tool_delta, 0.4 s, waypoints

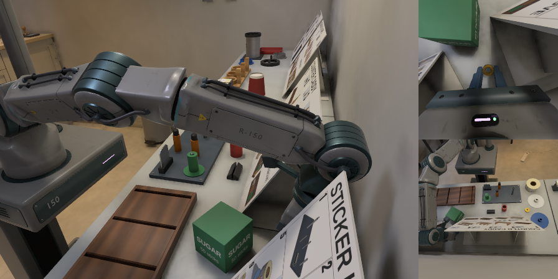R 118 436 389, -23 96 18, 58 -1 81, 25. Camera 1235, -3 48 88, 100 6 0

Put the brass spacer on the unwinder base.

R514514451489500535475
